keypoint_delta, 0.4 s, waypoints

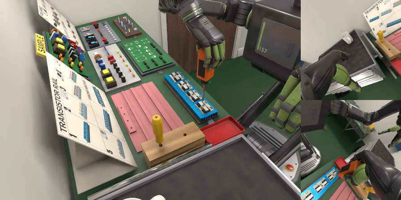R 143 395 592, -3 100 -3, 71 0 -70, 35, tips 18 20 125, 20 71 126, 3 70 126, -13 70 121, -28 64 109. L 244 308 292, 0 100 0, 87 0 49, 96, tips 15 12 123, 21 -106 124, 4 -106 125, -13 -107 122, -28 -104 102. Base. Camera 1431, -7 68 73, 100 10 0

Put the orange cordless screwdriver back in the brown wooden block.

R466492576514499496479500505t501542482i500476492m501485494r500496499l500500500 L500500501499499500499499500 B500500500
